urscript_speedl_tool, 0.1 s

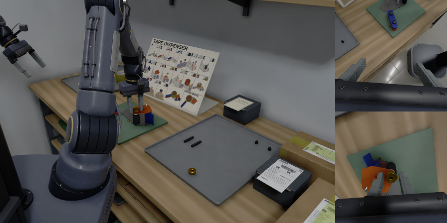R -131 518 986, 0 100 0, -88 0 -48, 33. L -549 382 1079, 57 82 -4, -7 0 -100, 110. Base. Camera 607, 0 47 88, 100 0 0

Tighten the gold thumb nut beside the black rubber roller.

speedl(in_tool([-0.003, 0.003, -0.016, 0.00, 0.01, -0.16]), a=5) # right
rq_move(164) # right
speedl(in_tool([0.000, 0.000, 0.000, 0.00, 0.00, 0.00]), a=5) # left
rq_move(0) # left
set_base([0.000, 0.000, 0.00])
